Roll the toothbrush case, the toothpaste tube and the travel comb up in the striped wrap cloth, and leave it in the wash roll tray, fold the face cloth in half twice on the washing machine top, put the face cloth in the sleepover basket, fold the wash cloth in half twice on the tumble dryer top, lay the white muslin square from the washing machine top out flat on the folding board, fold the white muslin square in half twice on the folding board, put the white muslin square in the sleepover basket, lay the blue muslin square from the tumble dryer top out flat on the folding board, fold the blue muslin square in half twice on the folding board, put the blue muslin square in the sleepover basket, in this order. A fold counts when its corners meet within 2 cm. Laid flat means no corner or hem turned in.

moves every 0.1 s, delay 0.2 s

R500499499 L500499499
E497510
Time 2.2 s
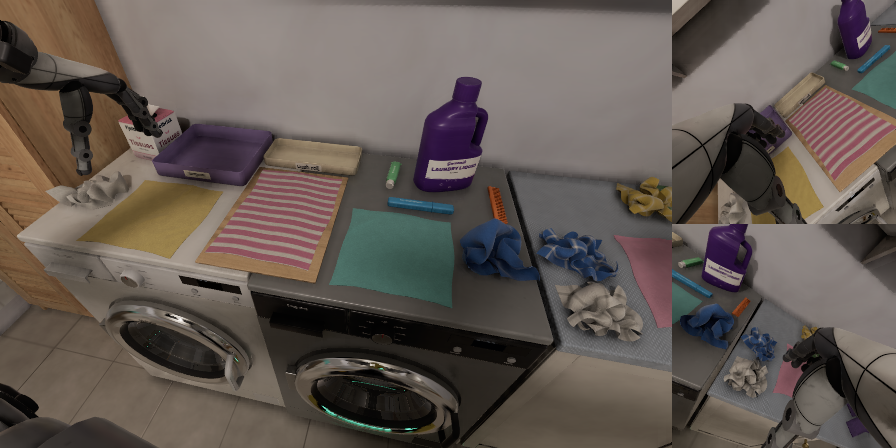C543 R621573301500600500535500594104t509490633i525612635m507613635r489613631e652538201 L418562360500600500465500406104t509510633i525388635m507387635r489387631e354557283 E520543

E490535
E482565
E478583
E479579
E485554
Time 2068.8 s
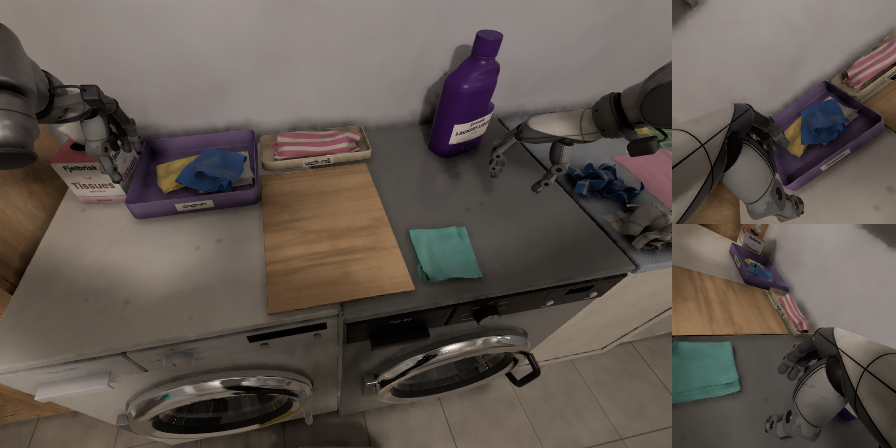C549 R583597362496600503422495562057t513515634i525587635m507588635r489588631e646527271 L410584360500600500515500401066t512490634i525408635m507408635r488407632e353523268 E500549

R501491492t499496500i500504500m500504500r500504500 L505495486t499505500i500495500m500495500r500495500
R501491492t499493500i500506500m500506500r500506500 L504495487t499507500i500493500m500493500r500493500
R500494494t498490500i500510500m500510500r500509500 L502496491t499509499i500491500m500490500r500490500
Rt498489500i500511500m500511500r500510500 L501498496t498510499i500490500m500490500r500490499
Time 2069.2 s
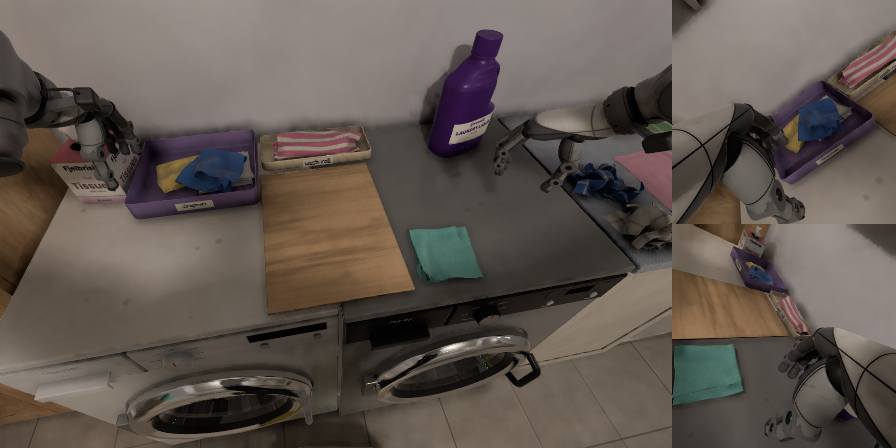C549 R584593359496600503422495562063t512512634i525590635m507591635r489591632e647526268 L412583355500600500514500401075t511494634i525404636m507404635r488403632e352522265 E500549

Rt498489500i500511500m500511500r500511500 Lt498510499i499494500m500490500r500490499
Rt498490499i500508500m500510500r500510500 L500500500i499496500
R500499499500500499500t499492499i500507500m500509500r500509500 L500500499500500501500i500496500
Ri500505499
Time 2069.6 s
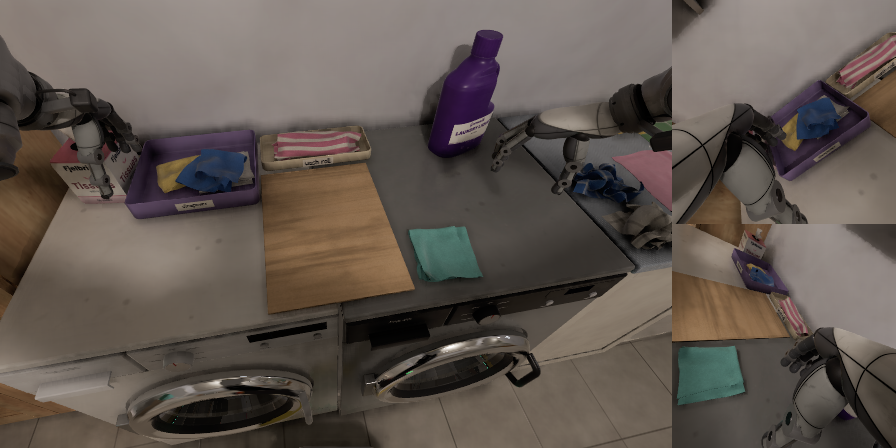C549 R584592358496600503422495562090t510498634i525604636m507604636r489604632e647525267 L413582353501600500514500401100t509507633i525391636m507391635r488390631e352521264 E500549

R500499499500500500500
hold
hold
hold
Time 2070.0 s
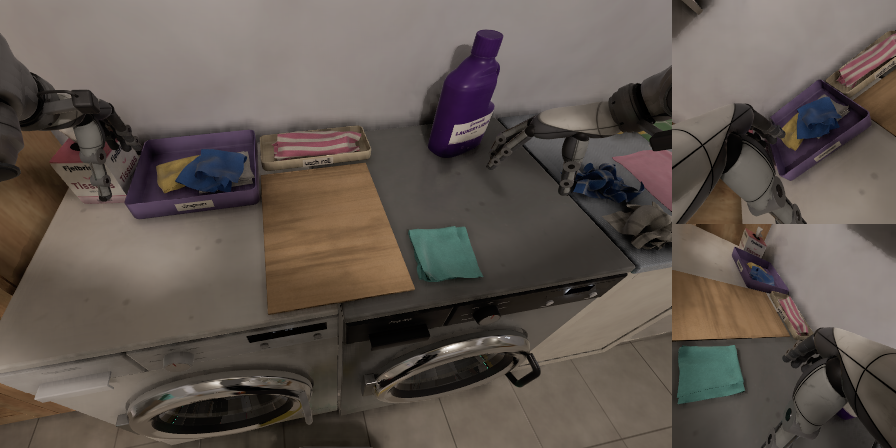C549 R584592358497600503422496562104t509490633i525612635m507612636r489613632e647525267 L413582353500600500514500401104t509510633i525388635m507388635r488387631e352522265 E500549

hold
hold
hold
hold
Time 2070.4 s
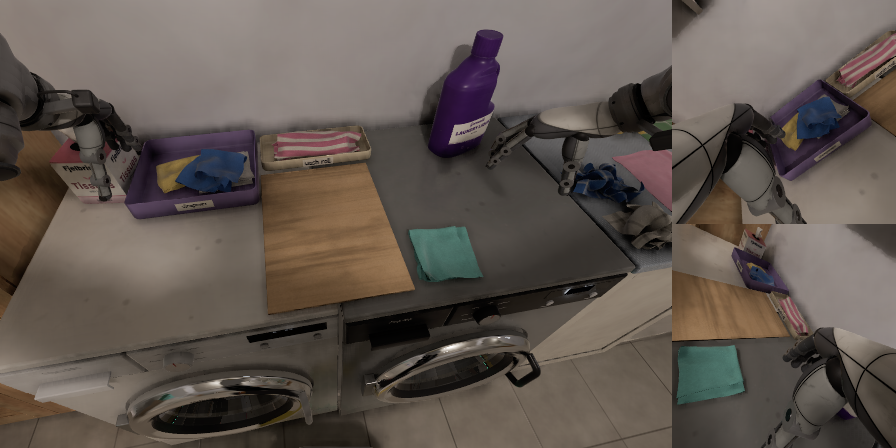C549 R584592358497600503422496562104t509490633i525612635m507613636r489613632e647525267 L413582353500600500514500401104t509510633i525388635m507388635r488387631e352522265 E500549

hold
hold
hold
hold
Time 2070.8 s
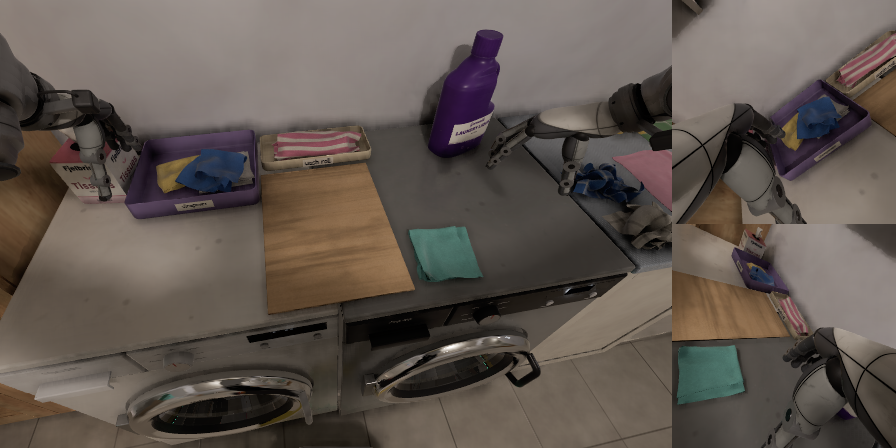C549 R584592358497600503422496562104t509490633i525612635m507613636r489613632e647525267 L413582353500600500514500401104t509510633i525388635m507388635r488387631e352522265 E500549

done
